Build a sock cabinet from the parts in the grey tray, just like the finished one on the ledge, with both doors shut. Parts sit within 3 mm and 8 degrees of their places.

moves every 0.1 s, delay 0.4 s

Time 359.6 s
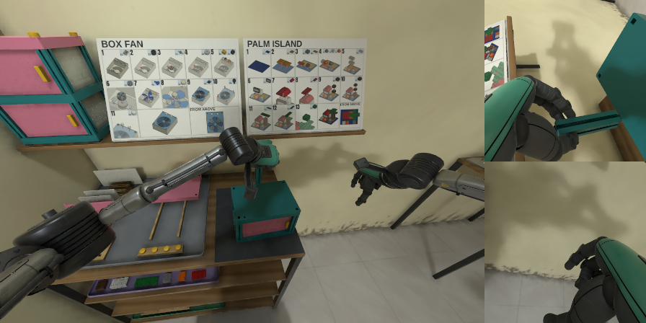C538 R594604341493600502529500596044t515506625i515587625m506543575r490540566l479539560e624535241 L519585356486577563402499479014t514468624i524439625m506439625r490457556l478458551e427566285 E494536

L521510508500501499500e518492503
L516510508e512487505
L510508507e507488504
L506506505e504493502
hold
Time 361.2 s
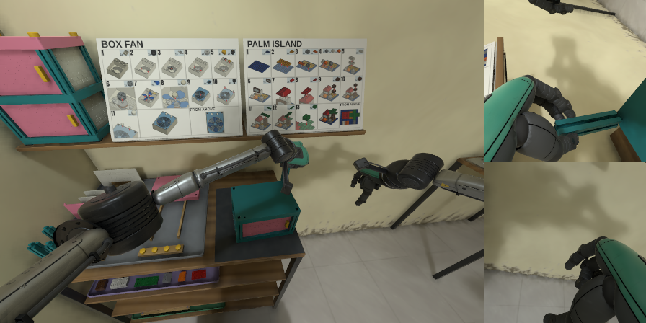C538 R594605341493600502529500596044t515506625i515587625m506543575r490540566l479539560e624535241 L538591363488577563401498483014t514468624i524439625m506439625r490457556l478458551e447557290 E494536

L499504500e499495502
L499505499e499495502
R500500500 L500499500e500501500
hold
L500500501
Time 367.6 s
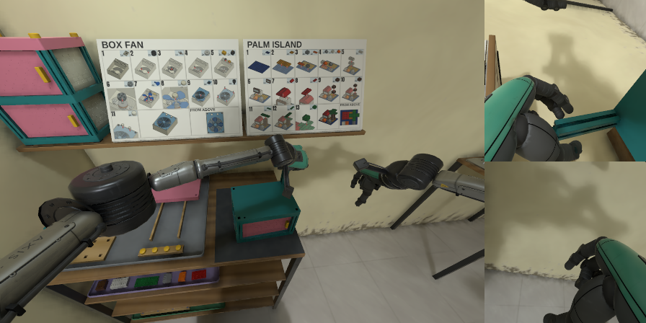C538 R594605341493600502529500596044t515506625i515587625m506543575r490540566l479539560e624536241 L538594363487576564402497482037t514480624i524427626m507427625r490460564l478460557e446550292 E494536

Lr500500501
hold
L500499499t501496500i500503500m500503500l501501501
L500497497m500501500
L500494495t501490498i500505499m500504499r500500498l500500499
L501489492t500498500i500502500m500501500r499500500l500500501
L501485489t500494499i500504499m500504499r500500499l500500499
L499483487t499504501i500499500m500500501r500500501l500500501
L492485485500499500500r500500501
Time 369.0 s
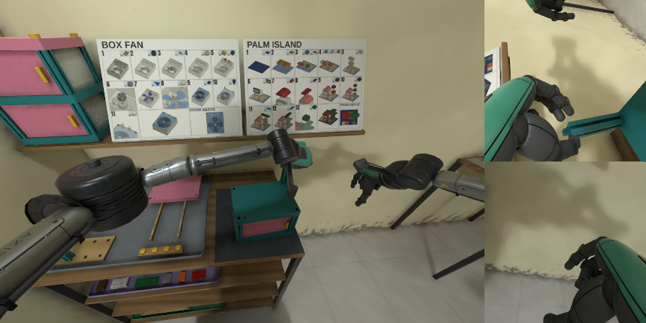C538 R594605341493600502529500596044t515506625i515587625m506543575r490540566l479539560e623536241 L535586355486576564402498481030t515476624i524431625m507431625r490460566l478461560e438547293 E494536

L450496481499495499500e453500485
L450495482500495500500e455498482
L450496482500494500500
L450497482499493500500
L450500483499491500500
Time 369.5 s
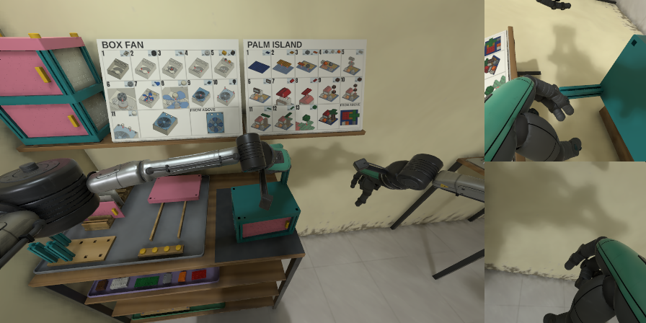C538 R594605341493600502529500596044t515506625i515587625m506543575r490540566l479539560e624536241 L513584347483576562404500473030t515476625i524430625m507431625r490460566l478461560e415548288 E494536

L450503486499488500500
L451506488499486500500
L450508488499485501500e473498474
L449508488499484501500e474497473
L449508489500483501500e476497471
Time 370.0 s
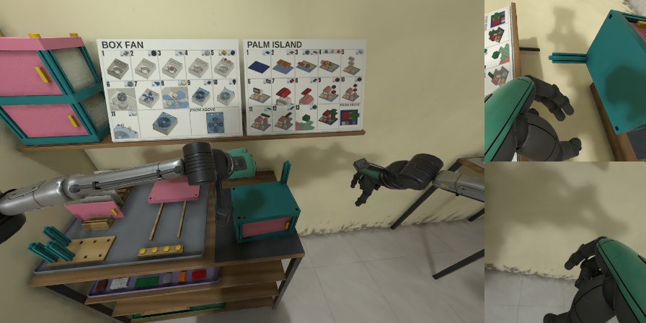C538 R594605341493600502529500596044t515506625i515587625m506543575r490540566l479539560e624536241 L485582337475576559409501459030t515476625i524430625m507431625r490460566l478461560e394548275 E494536

L449508489500483500500
L450507489500484500500
L450509488499484501500
L450508489499484501500
L449508490499484501500
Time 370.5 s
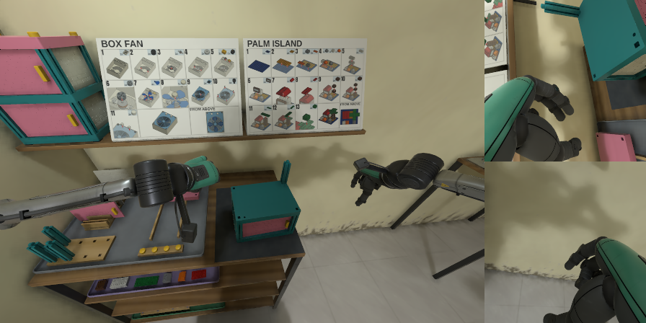C538 R594605342493600503529500596044t515506625i515587625m506543575r490540566l479539560e624536241 L459587331459577550423501436030t515476625i524430625m507431625r490460566l478461560e381547260 E494536

L449507490500484500500
L449508489500484500500
L449509489500484501500
L449511489500484501500
L450514489500485500500
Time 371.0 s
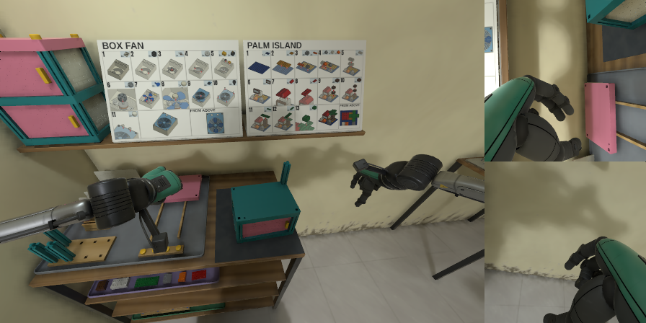C538 R594605342493600502529500596044t515506625i515587625m506543575r490540566l479539560e624536241 L435591326448577537442500419030t515476625i524430625m507431625r490460566l478461560e372545243 E494536

L452516489500485500500
L452517490499485501500
L453517490499485501500
L452517490500485500500
L452517489500485500500
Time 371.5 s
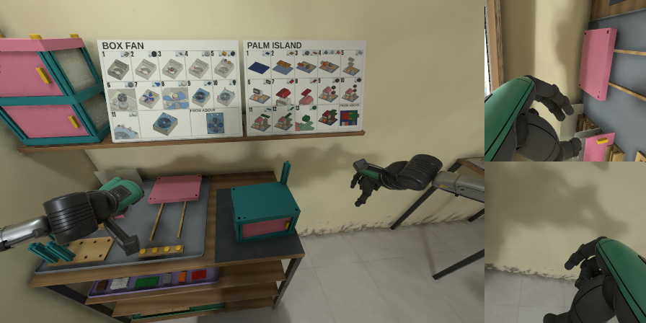C538 R594605342493600502529500596044t515506625i515587625m506543575r490540566l479539560e624536241 L408596320440577522466500406030t515476625i524430625m507431625r490460566l478461560e368540228 E494536

L451517489500486500500
L453517490500486500500
L456518491500488501500
L462519492500491501500
L469521494500494500500
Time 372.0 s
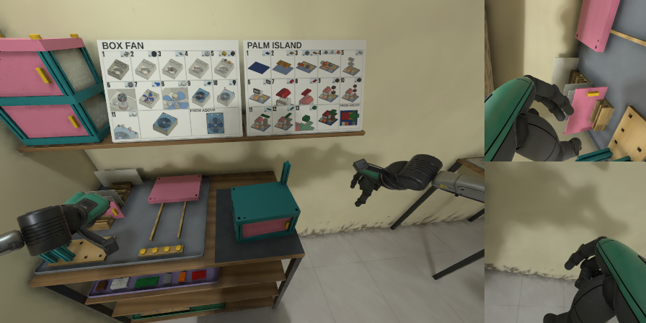C538 R594605342493600502529500596044t515506625i515587625m506543575r490540566l479539560e624536241 L381606313436577503495500400030t515476625i524430625m507431625r490460566l478461560e368537220 E494536

L476521496
L481521497
L483519497
L488515498
L493509500
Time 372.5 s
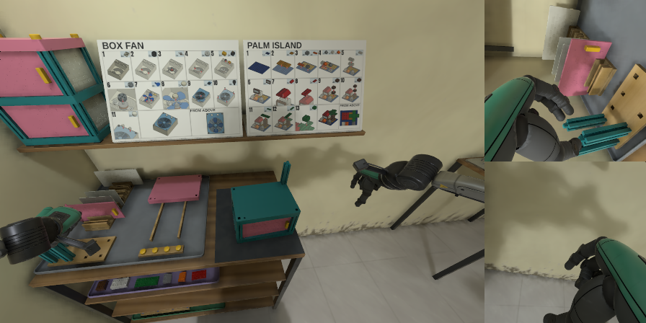C538 R594605342493600502529500596044t515506625i515587625m506543575r490540566l479539560e624536241 L362617309436577494510500400030t515476625i524430625m507431625r490460566l478461560e368537219 E494536

L497504500
hold
hold
hold
L499501500
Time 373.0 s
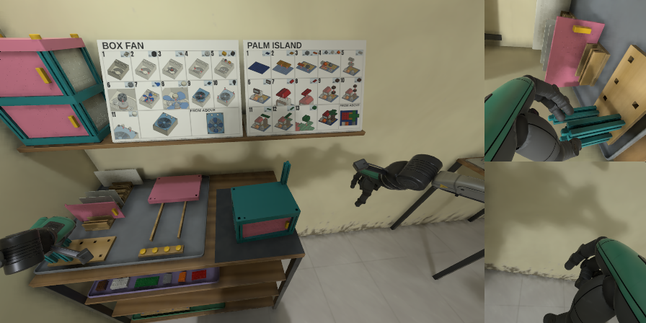C538 R594605342493600502529500596044t515506625i515587625m506543575r490540566l479539560e624536241 L357623309436577494509500400030t515476625i524430625m507431625r490460566l478461560e368538219 E494536

L497503501
L497504501
L496504500
L496504500
L496504500
L496504500500500501500
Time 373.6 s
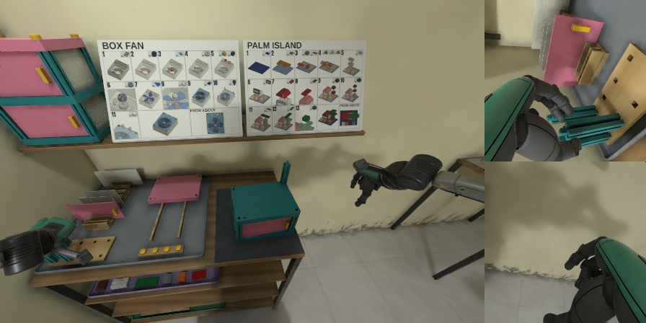C538 R594605342493600502529500596044t515506625i515587625m506543575r490540566l479539560e624536241 L356624309436577494510500400030t515476625i524430625m507431625r490460566l478461560e368539220 E494536

L496504500
L497505500
L497504500
L497503500
hold
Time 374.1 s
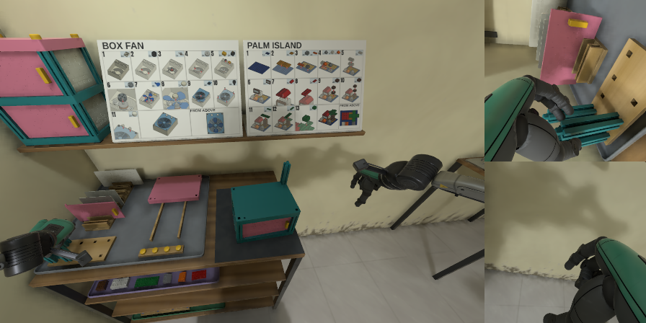C538 R594605342493600502529500596044t515506625i515587625m506543575r490540566l479539560e624536241 L353627309436576494510500400030t515476625i524430625m507431625r490460566l478461560e368540221 E494536

hold
L500500500
hold
Lt500494500i500504501m500505500
hold
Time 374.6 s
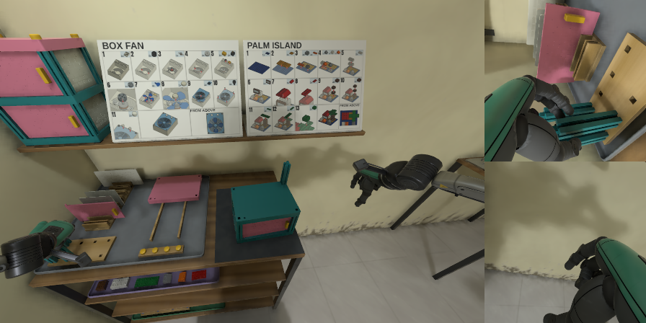C538 R594605342493600502529500596044t515506625i515587625m506543575r490540566l479539560e624536241 L352628309436576494509500400030t515476625i524430625m507431625r490460566l478461560e368540221 E494536

Lt500494500i500505500m500506500
Lt500495500i500507500m500506500
Lt500496500i500507500m500506500
Lt500500499i500506500m500501500
Lt500493498i500503499m500503499
Lt501485496i499504498m499505497r500500497l501500498
Lt502479494i498507497m499508496
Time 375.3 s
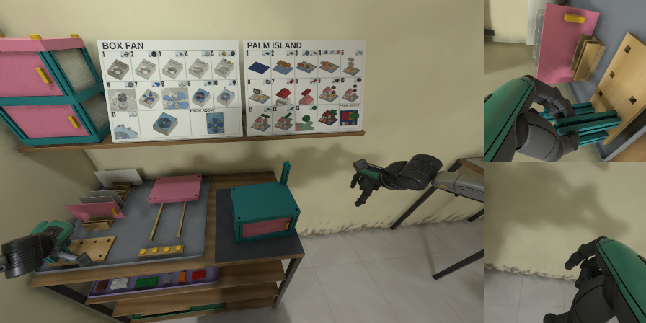C538 R594605342493600502529500596044t515506625i515587625m506543575r490540566l479539560e624536241 L352628309436576494509500400017t515470625i524438626m507438626r490460566l478461560e368540221 E494536

Lt502481494i498508497r500500497l501500497
Li499510497m500509496r500500497
Ll501500498
Lr500500497l500500498
L500499500
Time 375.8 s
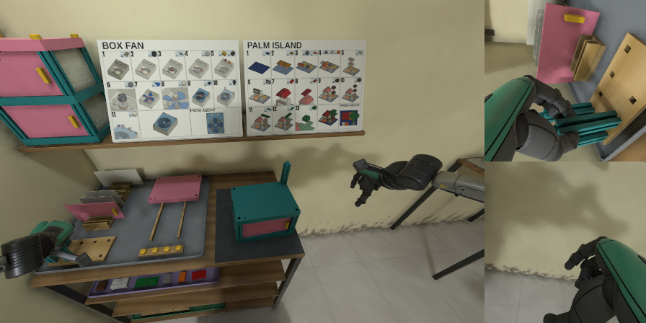C538 R594605342493600502529500596044t515506625i515587625m506543575r490540566l479539560e624536241 L352628309436576494509500400014t515468624i523438626m506439625r490460563l479461557e368540221 E494536

L500497500r500499497l500500498
L500494500
L501491500r500499497l500499498
L503488500
L507483501
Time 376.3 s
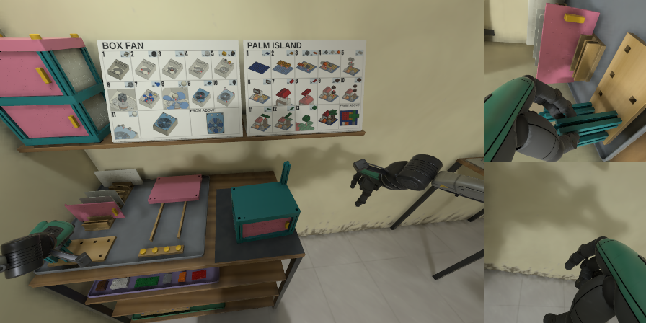C538 R594605342493600502529500596044t515506625i515587625m506543575r490540566l479539560e624536241 L352628309436576494509500400014t515468624i524439626m507439625r490460559l479461554e368540221 E494536

L513478502r500499499l500499499
L519475503
L525475505500502500500
L532475508500506500500r499499499l500499499
L539477511500511500500
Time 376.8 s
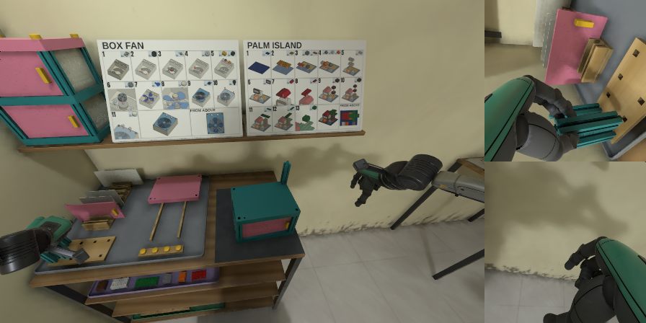C538 R594605342493600502529500596044t515506625i515587625m506543575r490540566l479539560e624536241 L355621309436576494509500400014t515468624i524439626m507439625r490459557l478459552e368537219 E494536

L544478514500515500500
L546479515500516500500
L546479515500517500500
L546480515500517499500
L547480516500517499500
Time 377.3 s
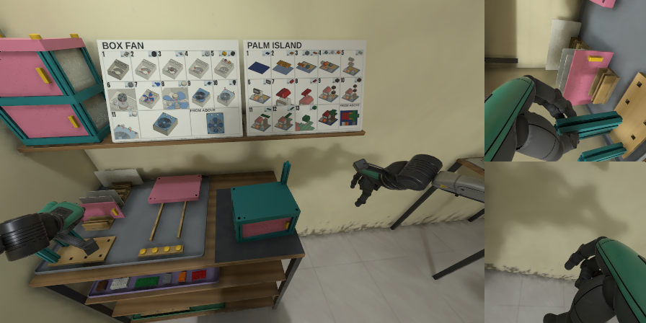C538 R594605342493600502529500596044t515506625i515587625m506543575r490540566l479539560e624536241 L375607315435576505492500400014t515468624i524439626m507439625r490457556l478458551e368536218 E494536

L547480516500517500500
L547479516500517500500
L546480515500517500500
L546481515500517499500
L547484516500518499500e504506524
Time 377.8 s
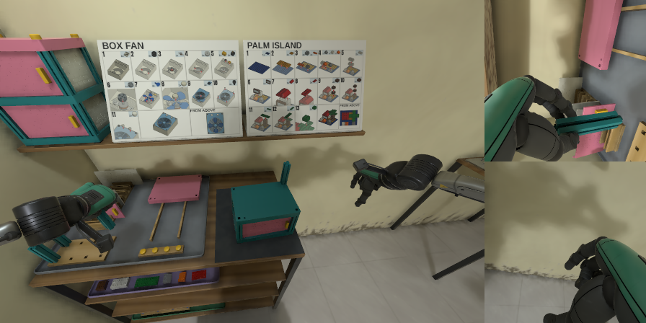C538 R594605342493600502529500596044t515506625i515587625m506543575r490540566l479539560e624536241 L400597324440576524463500407014t515468624i524439626m507439625r490457556l478458551e368539224 E494536

L547489516500518500500e506507528
L548494517500518500500e508509530
L549497517500518499500e510511531
L549495517501518499500
L549496517500518500500
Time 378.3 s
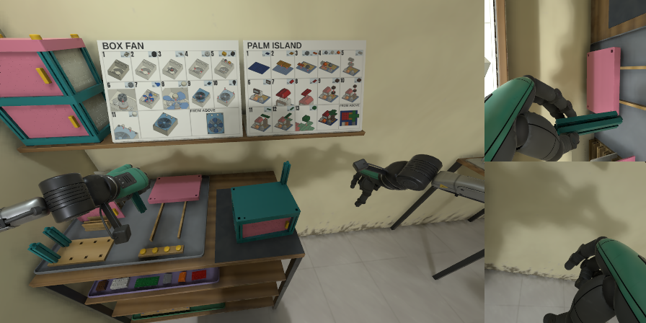C538 R594605342493600502529500596044t515506625i515587625m506543575r490540566l479539560e624535241 L424589332450576541436500423014t515468624i524439626m507439625r490457556l478458551e370543236 E494536

L549496517500518500500
L549496517500519500500
L549497516500519499500
L549497517501518499500e521501531
L548497517501518499500
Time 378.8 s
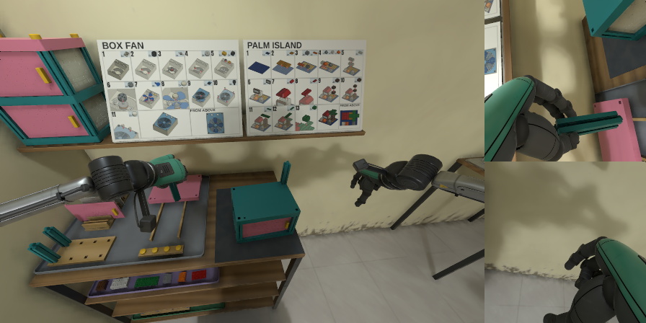C538 R594605342493600502529500596044t515506625i515587625m506543575r490540566l479539560e624536241 L448587341464576553417500444014t515468624i524439626m507439625r490457556l478458551e377548253 E494536

L546497517500517500500
L541500515500514500500
L534503513500510500500
L527507510500506499500
L521508509
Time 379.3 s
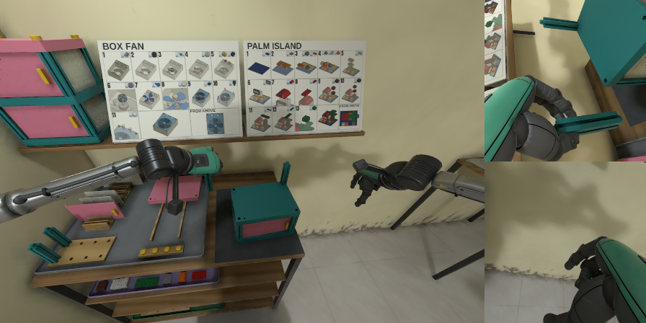C538 R594606342493600502529500596044t515506625i515587625m506543575r490540566l479539560e624536241 L476586351484577562403499476014t515468624i524439626m507439625r490457556l478458551e388550269 E494536

L516508507
L511506504
L507504502
hold
L501500500501500500500t503482494i498510496m499509497
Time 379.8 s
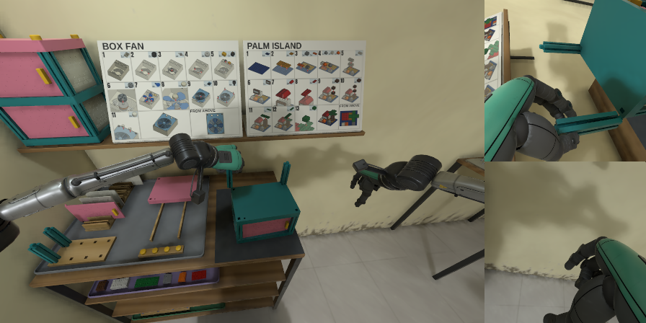C538 R594606342493600502529500596044t515506625i515587625m506543575r490540566l479539560e624536241 L488590356489577563401500483014t515468624i524439626m507439625r490457556l478458551e398552277 E494536

hold
hold
hold
L500501499
L500502498501499500500
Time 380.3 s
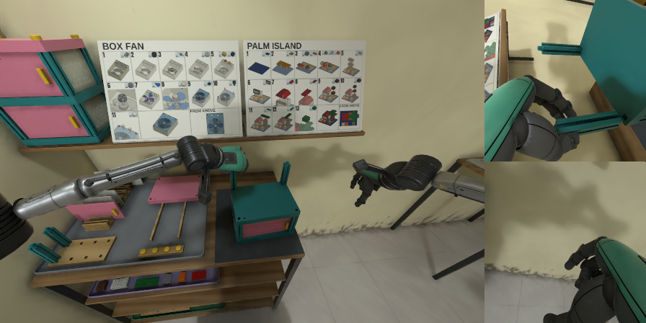C538 R594606342493600502529500596044t515506625i515587625m506543575r490540566l479539560e624536241 L489591356489576564401500483014t516468625i524439625m506439626r490457556l478458551e400553278 E494536

L500503498
L500503499
L500503499
L500504499
L500504500
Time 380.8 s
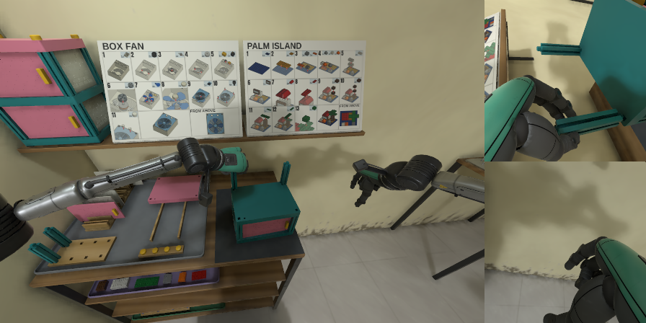C538 R594606342493600502529500596044t515506625i515587625m506543575r490540566l479539560e624536241 L490591356489576564402500482014t516468625i524439625m506439626r490457556l478458551e399554278 E494536

L500505500
L500500500
hold
hold
hold
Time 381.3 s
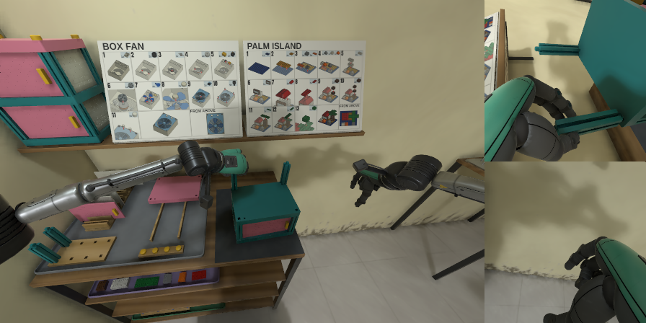C538 R594606342493600502529500596044t515506625i515587625m506543575r490540566l479539560e624536241 L490593356489575565402501482014t515468625i524439625m506439626r490457556l478458551e400554278 E494536

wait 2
L499498500t501482494
L499497500
L499497501
L499498501
L499499501
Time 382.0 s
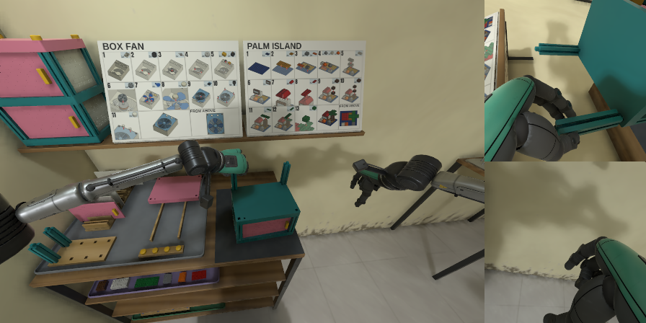C538 R594606342493600502529500596044t515506625i515587625m506543575r490540566l479539560e624536241 L490592355489576564402500482014t516468625i524439625m506439626r490457556l478458551e400554278 E494536

hold
hold
hold
hold
L501500500501501501500
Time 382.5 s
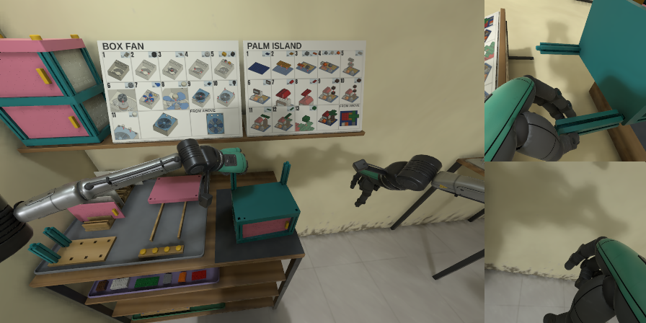C538 R594606342493600502529500596044t515506625i515587625m506543575r490540566l479539560e624536241 L489592356489576564402500482014t515468625i524439625m506439626r490457556l478458551e399554278 E494536

L501501500502501501500
L501503500
L500505499
L500505499
L500505500
L500505500
L500505500
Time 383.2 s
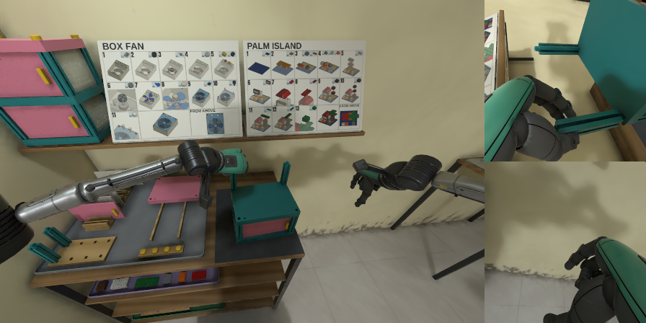C538 R594606342493600502529500596044t515506625i515587625m506543575r490540566l479539560e624536241 L489593356489574566401500483014t515468625i524439625m506439626r490457556l478458551e400554278 E494536

L500505500
L500504500
L500499500
hold
hold
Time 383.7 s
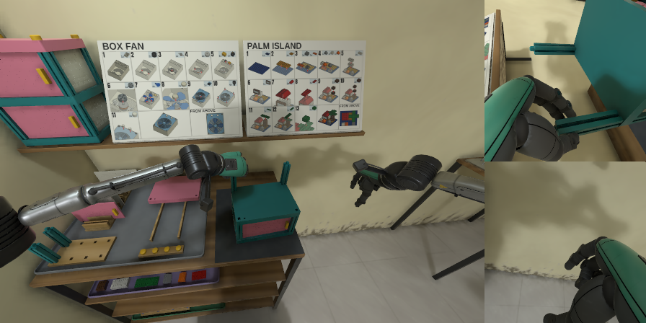C538 R594606342493600502529500596044t515506625i515587625m506543575r490540566l479539560e624536241 L490595356489574566401500483014t515469624i524439625m506439626r490457556l478458551e400556277 E494536

L500500500
hold
hold
Lt502486496i498507498m500507497
Lt501495499i499502499m500502499
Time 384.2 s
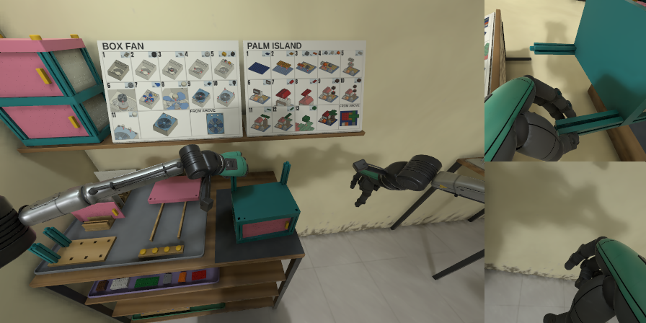C538 R594606342493600502529500596044t515506625i515587625m506543575r490540566l479539560e624536241 L490595356489574566401500483014t515469625i524439625m506439626r490457556l478458551e400555277 E494536

Lt500501500i500499500m500499500
Lt500501500i501499500m500499500
Lt500502500i501498500m500498500
Lt500502500i500498500m500498500
Lt500505500i500495500m500493500r500501502l500501501
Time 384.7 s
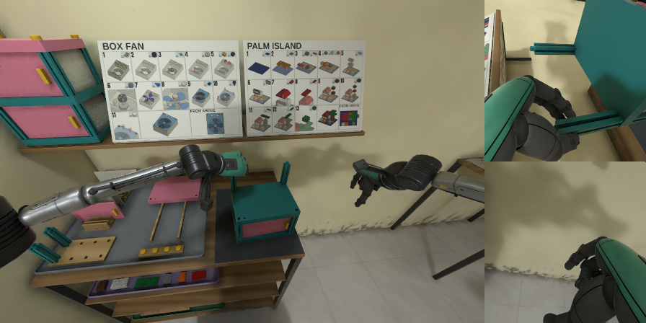C538 R594606342493600502529500596044t515506625i515587625m506543575r490540566l479539560e624536241 L490595356489574566401500483016t515470625i524438625m507438626r490457556l478458551e400555277 E494536

Lt500509499i500490500m500490499r501503503l501502504
Li500492500r500502506
Lt500504500r500501504l501502505
Lr500500503l500500503
Lr500499504l500500503
hold
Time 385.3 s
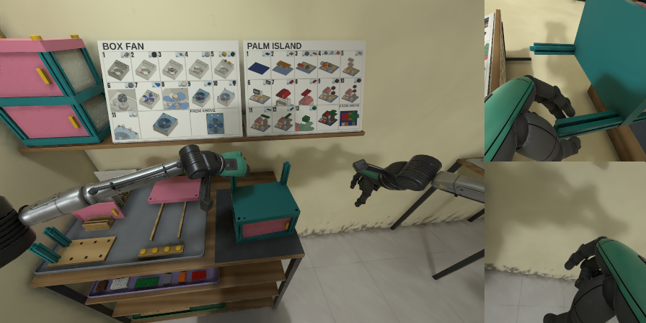C538 R594606342493600502529500596044t515506625i515587625m506543575r490540566l479539560e624536241 L489595356489575566401500483033t515477624i524430625m507429625r490460558l478460553e400556277 E494536

Lr500500502l500500502
Lr500500502
hold
Lr500500501l501501501
Lt500497500i500503500m500502500
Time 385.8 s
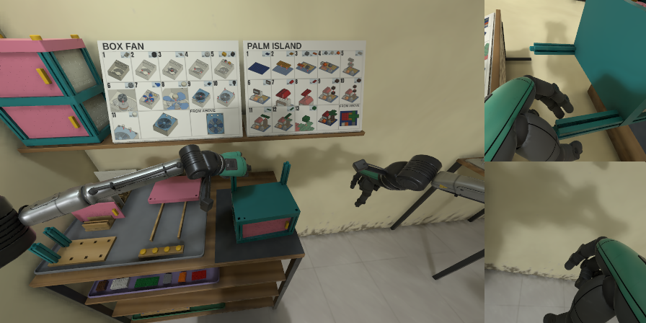C538 R594606342493600502529500596044t515506625i515587625m506543575r490540566l479539560e624536241 L490595356489574566401500483038t515480625i524427625m507426625r490460565l478460559e400556277 E494536

L500497498i499501500m500501500
L500494495t501491498i499504499m500503499r500500498l500500498
L501490492t500499500i499500500m499500500r500501500l500500499
L501486489t500495499i500503500m500502500r500500499
L499484486500499500500t500503501i500500501m500501501r500500501l500500501
L493485484500497500500t500497500i500501500m500501500
L482489482499494500500t500503500i500499500m500501500
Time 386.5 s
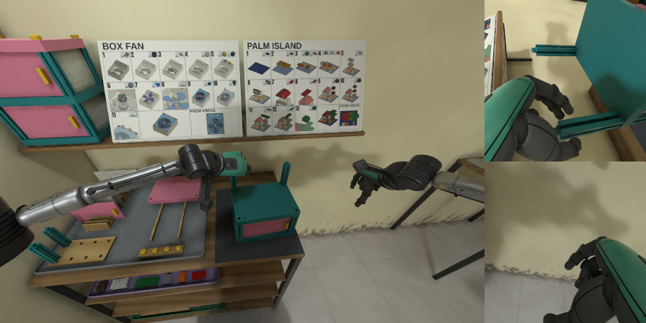C538 R594606342493600502529500596044t515506625i515587625m506543575r490540566l479539560e624536241 L490592353489574566401500483030t515474624i523430625m506428625r490460565l479461559e399555277 E494536

L471492480499490500500t500502500
L462494479499487499500
L457496478498486499500
L454499479498485500500
L454500482498484500500
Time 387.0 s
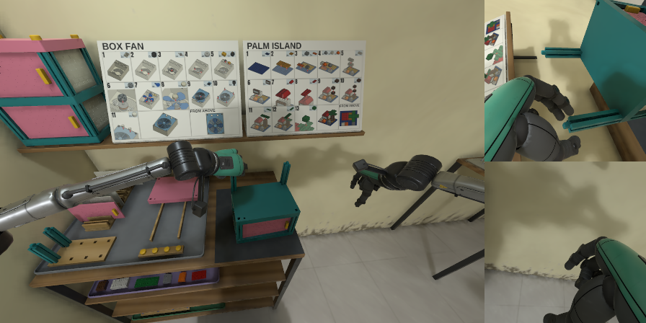C538 R594606342493600502529500596044t515506625i515587625m506543575r490540566l479539560e623536241 L481586344482575564404500473030t515475624i523430625m506430625r490460566l479461559e392553272 E494536

L454503487499482500500
L453505491500481500500e483492474
L452508492500481501500
L452507493500481501500
L452507493499481500500
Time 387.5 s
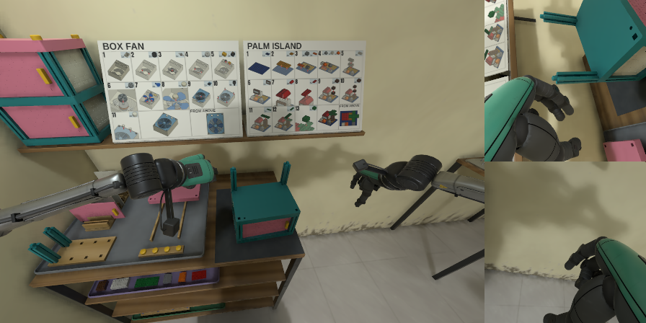C538 R594606342493600502529500596044t515506625i515587625m506543575r490540566l479539560e624536241 L460586336468576556413501450030t515476624i523430625m506430625r490460566l479461559e380552257 E494536

L452507493499481500500
L452507493500481500500
L452507493500481501500
L451507493500481501500
L452508493500482500500
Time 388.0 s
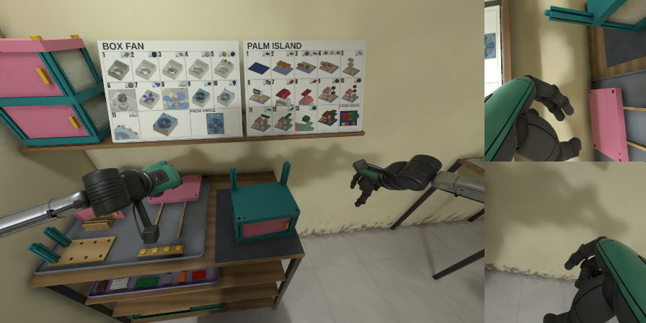C538 R594606342493600502529500596044t515506625i515587625m506543575r490540566l479539560e624536241 L434589332452577542435501424030t515476624i523430625m506430625r490460566l479461559e373548244 E494536

L452510494500483500500
L451512495500484500500
L450514496500486501500
L451516496500488501500
L451516496500488500500
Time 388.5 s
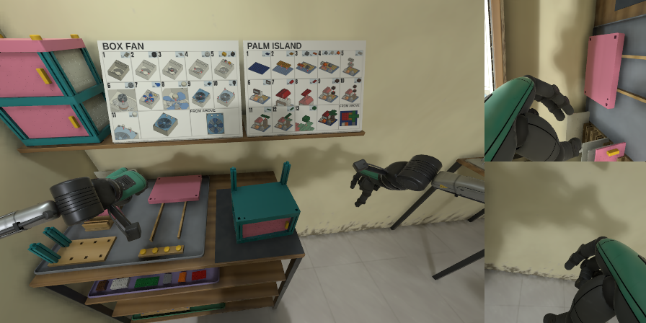C538 R594606342493600502529500596044t515506625i515587625m506543575r490540566l479539560e624536241 L406594327440577523465501406030t515476624i523430625m506430625r490460566l479461559e369544233 E494536

L451516496500488500500
L452516496500488500500
L452517496500488500500
L451516496500488500500
L452516496500489500500
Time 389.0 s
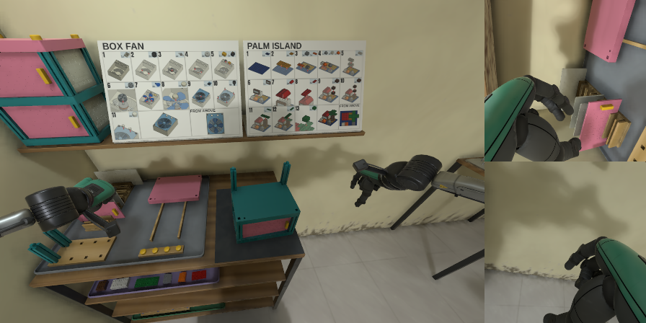C538 R594606342493600502529500596044t515506625i515587625m506543575r490540566l479539560e624536241 L383602325437577510485501401030t515476624i523430625m506430625r490460566l479461559e368540226 E494536

L456517497500491500500
L461518497500493500500
L469520497500495501500
L477520498
L482521498
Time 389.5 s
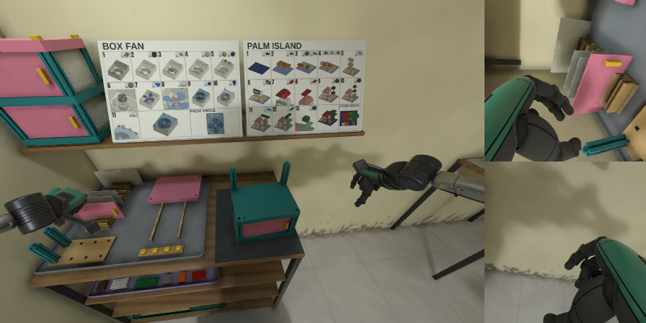C538 R594606342493600502529500596044t515506625i515587625m506543575r490540566l479539560e624536241 L358611323436577497505500400030t515476624i523430625m506430625r490460566l479461559e368540224 E494536

L484519499
L488515499
L492509499
L496504499
hold
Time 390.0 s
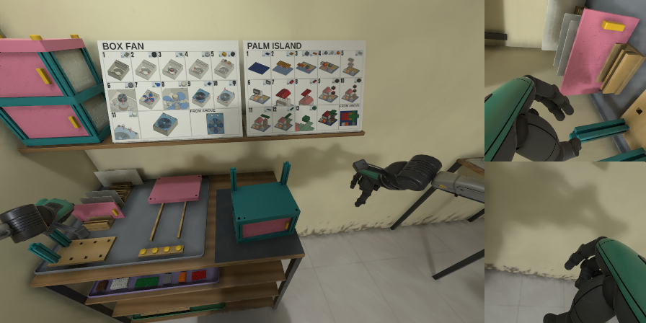C538 R594606342493600502529500596044t515506625i515587625m506543575r490540566l479539560e624536241 L345622322436576494510500400030t515476624i523430625m506430625r490460566l479461559e368543226 E494536

hold
hold
L500501500
L498502500
L497504499
L496505499
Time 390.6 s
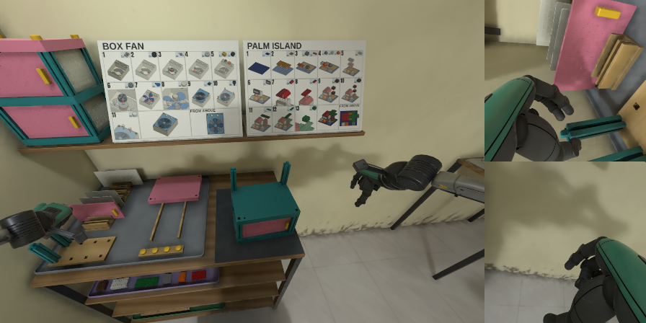C538 R594606342493600502529500596044t515506625i515587625m506543575r490540566l479539560e624536241 L344624322436576494509500400030t515476624i523430625m506430625r490460566l479461559e368544226 E494536

L496505499500500499500
L496504499
L496504499
L496504499
L496504499e500499503
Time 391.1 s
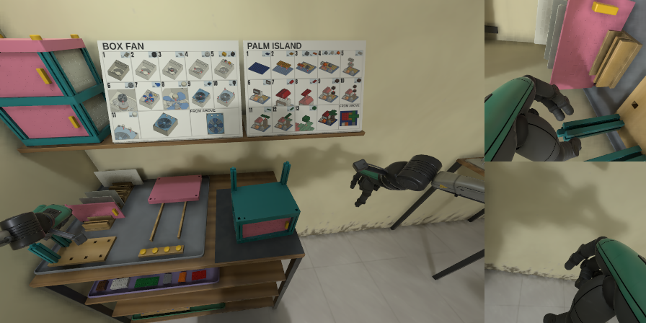C538 R594606342493600502529500596044t515506625i515587625m506543575r490540566l479539560e624536241 L342626321436577494509500400030t515476624i523430625m506430625r490460566l479461559e369545227 E494536

L496504500
L496503500
hold
hold
hold
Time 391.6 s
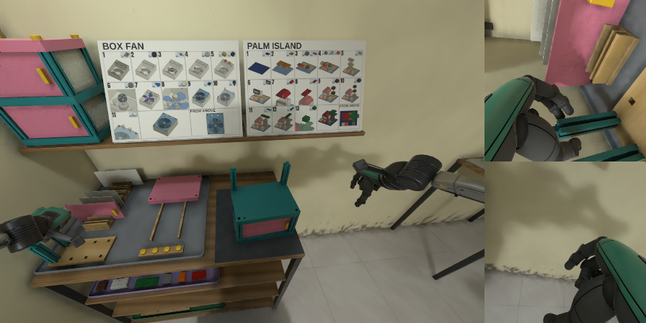C538 R594606342493600502529500596044t515506625i515587625m506543575r490540566l479539560e624536241 L340628321436577494509500400030t515476624i523430625m506430625r490460566l479461559e369545227 E494536

Lt500496500i500504500m500504500
Li500505500
Lt500496500m500504500
Lt500496500i500505500m500504500
Li500505500m500504500
Lt500496500i500505500m500504500
